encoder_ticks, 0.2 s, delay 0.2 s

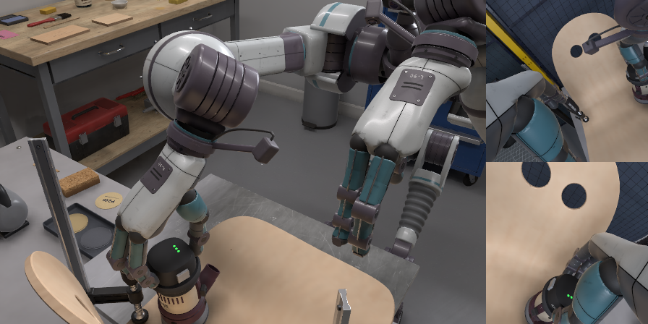R joints 132 20 -75 73 60 -100 64, 918 -48 336, -13 -3 -99, 94 -32 -11, 54, tips 22 20 153, 31 93 155, 6 94 154. L joints 119 32 -38 99 54 -115 41, 790 178 460, 0 0 -100, -100 0 0, 119, tips 21 14 152, 30 -130 154, 6 -130 154. Torso joints 287. Camera 1217 296 794, -67 -49 -55, -58 81 -1
3551,2276,1196,2882,2730,909,2773,54,22,20,153,31,93,155,6,94,154,3403,2415,1613,3172,2668,739,2519,119,21,14,152,30,-130,154,6,-130,154,287

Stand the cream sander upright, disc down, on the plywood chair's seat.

3548,2277,1197,2886,2729,908,2775,39,23,34,151,30,84,153,6,89,153,3403,2415,1613,3173,2668,738,2520,119,21,14,152,30,-130,154,6,-130,154,287
